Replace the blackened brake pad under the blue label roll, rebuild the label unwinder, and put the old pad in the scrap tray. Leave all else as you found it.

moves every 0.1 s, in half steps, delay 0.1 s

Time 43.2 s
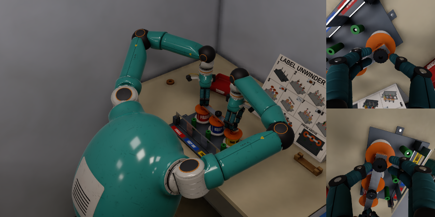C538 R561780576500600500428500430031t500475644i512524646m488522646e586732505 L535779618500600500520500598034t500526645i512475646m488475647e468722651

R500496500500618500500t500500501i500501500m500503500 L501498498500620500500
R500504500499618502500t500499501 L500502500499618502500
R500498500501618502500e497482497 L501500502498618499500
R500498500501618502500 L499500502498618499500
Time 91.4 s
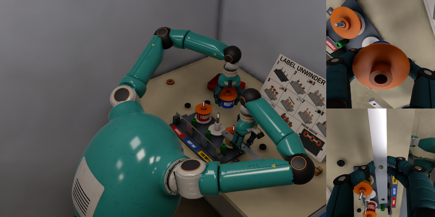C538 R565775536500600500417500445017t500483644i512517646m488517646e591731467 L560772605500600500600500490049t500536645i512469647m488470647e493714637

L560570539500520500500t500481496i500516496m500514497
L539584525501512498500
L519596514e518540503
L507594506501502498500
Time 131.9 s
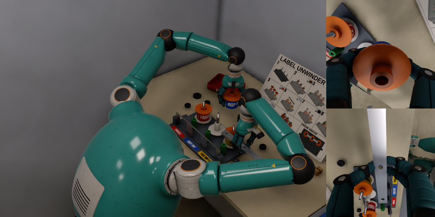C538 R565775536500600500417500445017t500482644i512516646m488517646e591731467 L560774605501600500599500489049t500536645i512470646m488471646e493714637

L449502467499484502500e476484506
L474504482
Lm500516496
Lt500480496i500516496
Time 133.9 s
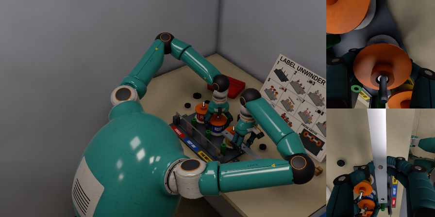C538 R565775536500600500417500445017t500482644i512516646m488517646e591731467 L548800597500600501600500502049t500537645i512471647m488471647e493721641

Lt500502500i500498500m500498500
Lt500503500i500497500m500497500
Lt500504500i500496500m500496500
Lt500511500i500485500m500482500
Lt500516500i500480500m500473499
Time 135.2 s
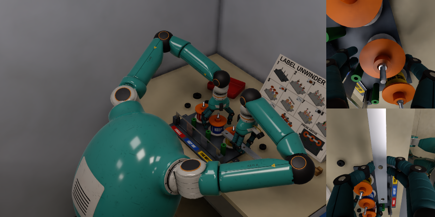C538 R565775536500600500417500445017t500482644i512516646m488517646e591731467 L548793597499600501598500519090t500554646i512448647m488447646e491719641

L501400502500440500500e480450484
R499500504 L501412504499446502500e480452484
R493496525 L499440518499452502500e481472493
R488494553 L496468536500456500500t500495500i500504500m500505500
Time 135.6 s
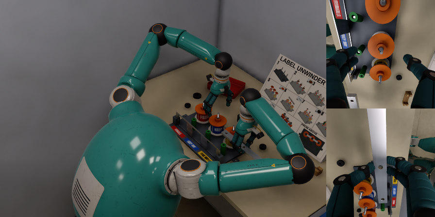C538 R564775537500600500417500445017t500482644i512516646m488517646e591731467 L548772598499600500582501557090t500554646i512448647m488447646e487708638

R481494578 L492494566500452500500t500487500i500512500m500512500
R474490594m500471485 L492506589500446500500i500512500m500512500
R472488600502500501500e484488603 L488516603500442500500i500512500m500512500
R472488600e477486597 L489516607502438499500t500496500i500512500m500512500
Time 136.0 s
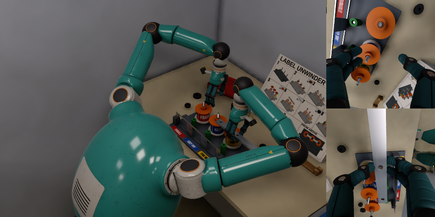C538 R560774555500600499417500444017t500482644i512516646m488516646e591731485 L547771613499600499555502584068t500543646i512458647m488457646e480708641

R472490600e471490596 L489514609502436499500t500497500i500512500m500512500
R472492600e466494594 L489516609500438500500t500494500i500511500m500511500
R474492601e458492592 L490516605502440499500t500489500i500505500m500505500
R474496601e453496587 L490516595502442499500t500488500i500504500m500504500
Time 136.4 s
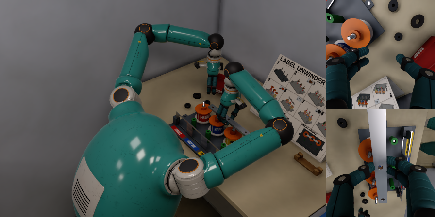C538 R554772576500600500417500445017t500482644i512516646m488516646e585728506 L544775637499600498510502599050t500538646i512471647m488470647e472712646

R474506593502500501500e450498582 L493524571502450499500t500490498i500509498m500509498
R478518579 L494540544502456501500t500497500i500502500m500502500
R488528553 L499562520502452501500t500490497i500507498m500507498
R493530527 L498580506500450500500t500500501i500497501m500497501
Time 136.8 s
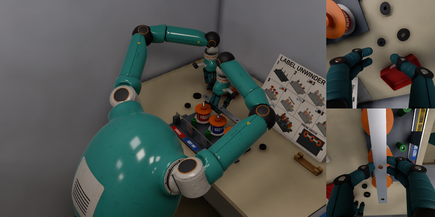C538 R549774595500600500417500445017t500482644i512516646m488516646e574728524 L543782650500600499472501596035t500528645i512476646m488476646e469715648

R499520510500502500500 L499576498500456500500
L499558498501466498500e510510503
L501532498501482498500
hold
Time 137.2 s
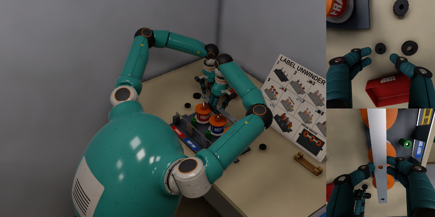C538 R548778598500600500416500445017t500482644i512516646m488516646e573731527 L543796651500600499445501584036t500527646i512474647m488474647e471719650

L500500500
hold
hold
hold
R496510499500498500500 L500516500502500501500
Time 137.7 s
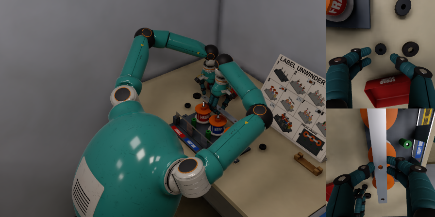C538 R548778597500600500416500445017t500482644i512516646m488516646e573731527 L543797651500600499445501583036t500527646i512474647m488474647e471719650

R492520498 L500530500
R494526500 L500536500
R498524501 L502532501t500495500i500505500m500504500
R500526500 L500528500m500505500
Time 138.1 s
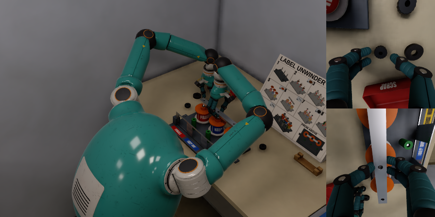C538 R547782597500600500417500445017t500482644i512516646m488516646e573733527 L543802651500600500445500583036t500527646i512474647m488474647e472721650

R501524498 L500524500t500495500i500505500m500505500
R500514500 L500514500t500495500i500506500m500505500
Lt500496500m500505500
R500500500 Lt500490497i500508498m500507498
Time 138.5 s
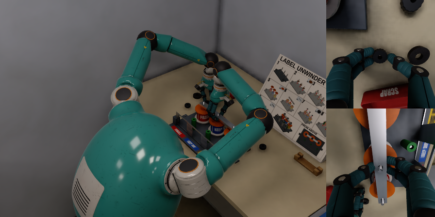C538 R547786597500600500417500445017t500482644i512516646m488516646e574735527 L543806651500600500445500583024t500521646i512480647m488479647e473723650

Lt500480491i500516494m500514495
Rt500526487i500478491m500477490 Lt500479490i500517493m500514494
Rt500509497i500492498m500492498 Lt500486494i500512495m500509496
Rt500499500i500501500m500501500 Lt500488496m500509497
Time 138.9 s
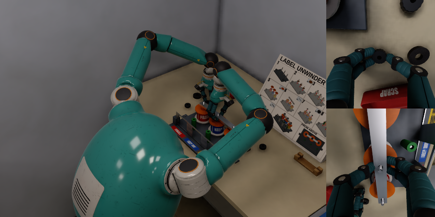C538 R547786597500600500417500445018t500482644i512517646m488517646e574736527 L543807651500600500445500583020t500518645i512481647m488482646e473723650

Rt500498500i500502500m500502500
R500496500t500497499i500503499m500503499 Lt500487495m500510497
R500474500500498500500t500497500i500504500m500504500
R500452500t500492500i500508500m500508500 L500498500
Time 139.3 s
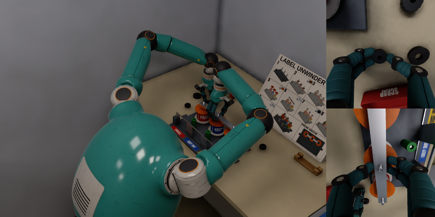C538 R547785597500600500417500444024t500478644i512519646m488519646e574735527 L543807651500600500445500583020t500519645i512481646m488482646e473723650

R502438499500496500500t500494501 L500482500m500509497
R507440496500496500500t500497501i500504500m500504500e493460494 L501462498
R520458489500496500500e504474485 L502436492500502500500
R534480482500496500500e515490477 L503416482
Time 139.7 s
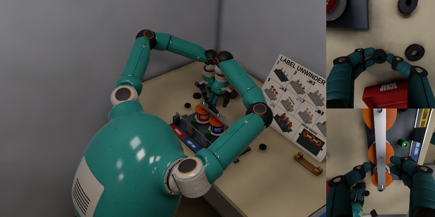C538 R549773597500600500418500442037t500473645i512526646m488526646e572729526 L543801651500600500445500583020t500519645i512481646m488482646e472722650

R556502470500496500500 L505410468502504501500
R573514462500494500500t500499500 L507414452
R585524457500494500500 L508430434499504502500
R587524454501496498500 L510440420e514466479
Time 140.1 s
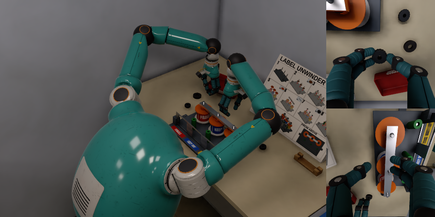C538 R562774590500600500421500439036t500473645i512526646m488526646e578729519 L544782642500600501447499585020t500519645i512481646m488482646e470715648

R587524454500496500500 L512454410500502500500e521464475
R587522454498494499500 L512466406500504500500
R587522456498494499500 L510470403
R580524460501494498500e520510458 L510472403498502501500
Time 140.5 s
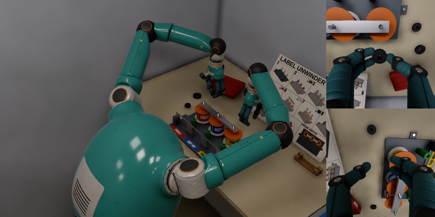C538 R581779580500600500423500436037t500472645i512526646m488526646e586734507 L546773622500600501449499586020t500519645i512481646m488482646e474708643

R563526468501496498500 L512472404
R544534477500496500500 L511474408500502500500
R524552488500496500500 L508478427500504500500
R510566494501496498500 L505486452
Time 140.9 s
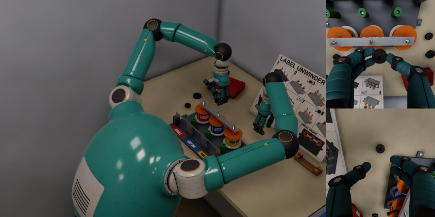C538 R593786574499600500425500433037t500472645i512526646m488526646e589737499 L549767602500600501451499587020t500519645i512481646m488482646e482702636

R502564501 L503492474
R499548502500498500500
R500528500
hold
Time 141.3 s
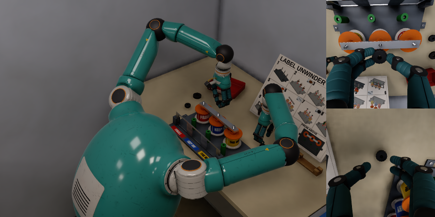C538 R594798574500600500427500432037t500472645i512526646m488526646e590744498 L549765597500600501451499587020t500519645i512481646m488482646e485700633

R500500500
hold
L500504500500498500500
L499524502498486499500e500500500
L499548504498474499500
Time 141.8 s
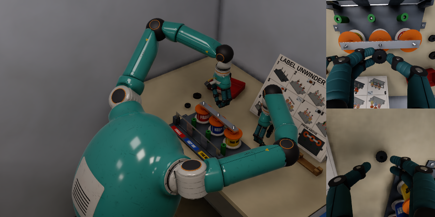C538 R594798574500600500427500432037t500472645i512526646m488526646e590745498 L549766597500600500451499587020t500519645i512481646m488482646e485700633

L499554504501480498500
L499548502
L500534500
L498524499
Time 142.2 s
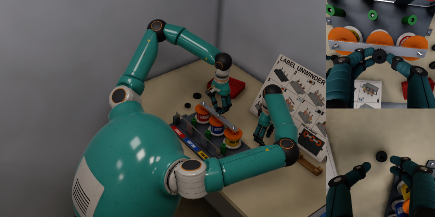C538 R594798574500600500427500432037t500472645i512526646m488526646e590745498 L549776598500600500440500580020t500519645i512481646m488482646e486702634

L500512500
hold
Lt500484493i500514495m500511496
Lt500481492i500516494m500513496
L502502501500508500500t500479490i500518493m500514495
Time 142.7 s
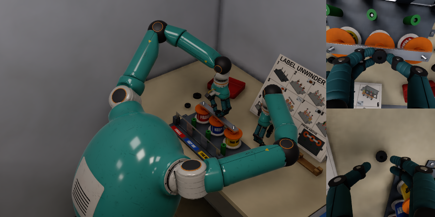C538 R594798574500600500427500432037t500472645i512526646m488526646e590745498 L549779598500600500440500580020t500519645i512481646m488482646e487703635

L502502501500548500500
L504502501499592502500
L504502499499614502500m500514495e506518510
L504502499500620500500
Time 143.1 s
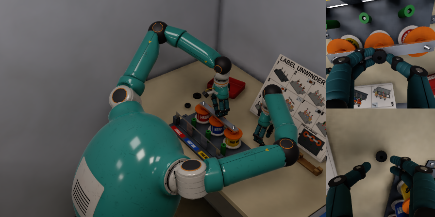C538 R594798574500600500427500432037t500472645i512526646m488526646e590745498 L549779598500600500471500596019t500518645i512481646m488482646e487706636

L502502499500620500500
L503502497499620502500
L503502497499620502500t500478490i500519493m500515495e506520508
L503502497498618499500
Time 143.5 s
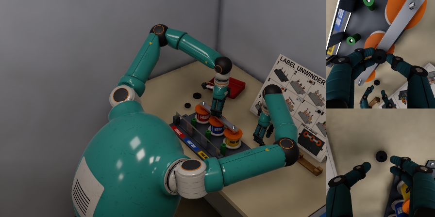C538 R594798574500600500427500432037t500472645i512526646m488526646e590744498 L549779598500600500555500583019t500518645i512481646m488482646e488710638

L501502496498620499500
L501502496500620500500e505514505
L501502496500620500500
L499502496500620500500
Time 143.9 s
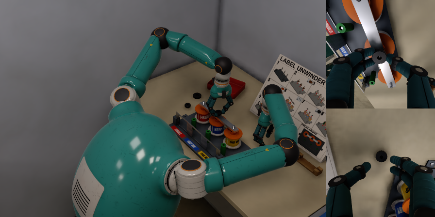C538 R594798574500600500427500432037t500472645i512526646m488526646e590744498 L549779597500600500599500511019t500518645i512481646m488482646e489714640

L499502498500620500500t500480491
L499502498500618500500e502518507
L499502498499618502500
L499502498499620502500
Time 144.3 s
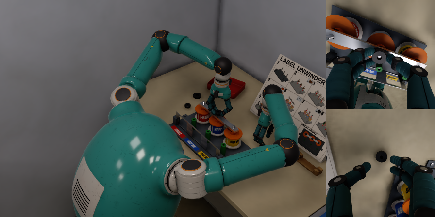C538 R594798574500600500427500432037t500472645i512526646m488526646e590745498 L549779597500600500572500430019t500518645i512481646m488482646e490718642

L498502499498620499500e500516506
L498502499498618499500
L500502500500618500500
L500502500499620502500t500481491i500518493m500514495e505518504
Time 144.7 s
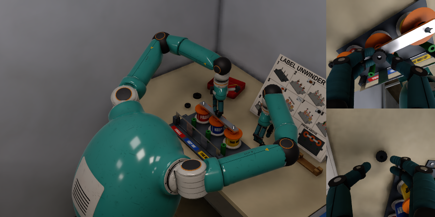C538 R594798574500600500427500432037t500472645i512526646m488526646e590744498 L549779597501600500492500400019t500518645i512481646m488482646e490722643

L500502500499620502500
L500502500499620502500e503514503
L502502501498618499500
L502502501498618499500t500485494i500514495m500511496
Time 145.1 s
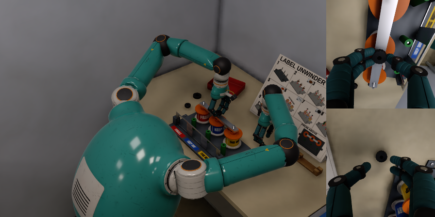C538 R594798574500600500427500432037t500472645i512526646m488526646e590745498 L548779597500600500418500443019t500518644i512481646m488482646e491725644

L502502501499618502500t500494498i500505499m500504499e503514503
L504502501499612502500t500501500i500499500m500499500
L502502499500570500500t500501500i500497500m500497500
L501502498500526500500t500502499i500496500m500496500
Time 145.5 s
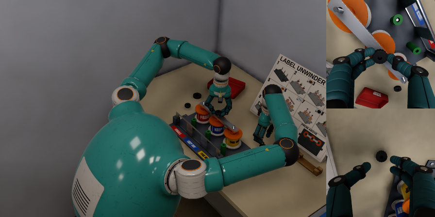C538 R594798574500600500427500432037t500472645i512526646m488526646e590744498 L549779598500600500403500524022t500520645i512481646m488482646e491728645

Lt500503499i500495500m500495500
Li500497500
L502500501500492500500t500502500
L500500500500452500500i500499500
